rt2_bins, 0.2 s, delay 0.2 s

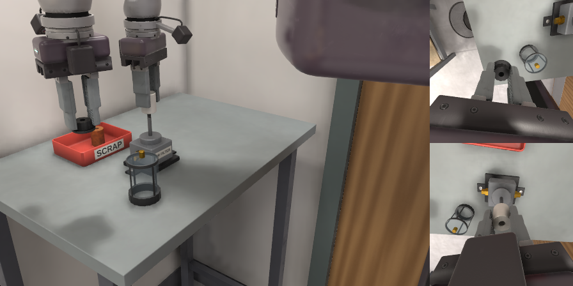R 439 -169 145, 0 0 -100, -1 -100 0, 29. L 449 26 172, 0 0 -100, -59 -81 0, 25. Base. Camera 81 495 389, 28 -86 -42, -95 -32 1

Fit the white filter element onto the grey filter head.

0 128 128 125 129 127 113 190 128 128 128 128 128 128 255 128 128 128
